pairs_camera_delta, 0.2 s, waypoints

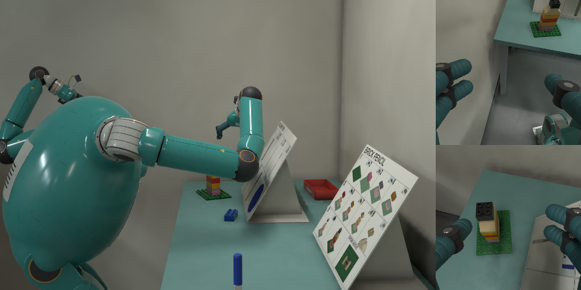R 49 -34 2045, -23 50 83, 95 -6 31, 72, tips 0 -45 145, 12 44 146, -12 44 146. L -463 -127 2185, 81 54 23, 17 16 -97, 72, tips 0 45 145, 12 -44 147, -12 -44 147. Base. Camera 548, -1 -99 -17

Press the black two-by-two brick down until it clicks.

done
